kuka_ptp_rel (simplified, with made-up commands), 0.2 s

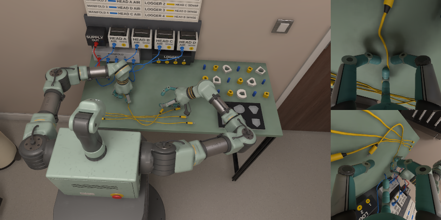R joints 50 66 -52 109 135 -73 -35, 446 -220 943, 8 76 -64, 7 64 77, 59, tips 0 -38 147, 32 19 146, -32 19 146. L joints 81 11 -91 85 -131 105 12, 507 -4 860, -1 0 -100, 87 -49 -1, 24, tips 0 20 133, 17 -10 133, -17 -10 133. Torso joints 352. Base. Camera -296 -199 2035, 53 -2 -85, 4 -100 5

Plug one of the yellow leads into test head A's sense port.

R: GRIP(59.0)
L: PTP_REL {A1 0.24, A2 0.06, A3 0.07, A4 0.22, A5 0.12, A6 0.21, A7 0.03}
L: GRIP(24.2)
